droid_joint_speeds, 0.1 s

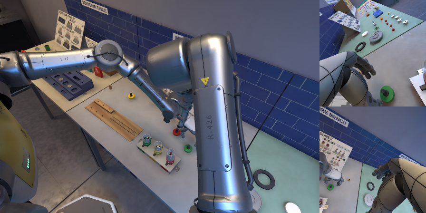R joints 76 63 -35 105 -110 100 -129, 600 -208 500, 0 0 -100, 100 0 0, 104, tips 9 -10 133, 25 112 135, 7 113 135, -11 113 131. L joints 90 16 -117 64 123 -15 -12, 736 -69 92, -1 0 -100, -49 87 0, 59, tips 12 -13 134, 26 -89 135, 7 -89 135, -11 -43 71. Torso joints 869. Base. Camera 331 -461 892, 35 60 -72, 87 -50 1

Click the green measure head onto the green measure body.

[0.00, 0.00, 0.00, 0.01, 0.00, 0.00, 0.00, 0.00, 0.000, 0.000, 0.000, 0.000, 0.000, 0.000, 0.000, 0.000, 0.000, 0.000, 0.000, 0.000, -0.12, -0.07, 0.03, -0.15, 0.04, -0.01, -0.12, 0.43, 0.000, 0.000, 0.000, 0.000, 0.000, 0.000, 0.000, 0.000, 0.000, 0.000, 0.000, 0.000, 0.001, 0.000, 0.000, 0.00]
